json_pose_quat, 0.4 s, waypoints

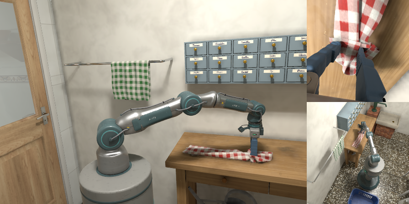R -110 -769 894, 6 -7 -100, 70 -70 9, 46. Camera -977 181 1509, 90 -37 -25, -40 -92 -7
{"arm": {"position": [-0.110, -0.769, 0.894], "rotation": [0.044, 0.923, 0.382, 0.014], "gripper": 0.046}}

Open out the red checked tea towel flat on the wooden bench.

{"arm": {"position": [-0.112, -0.769, 0.880], "rotation": [0.053, 0.922, 0.382, 0.017], "gripper": 0.036}}
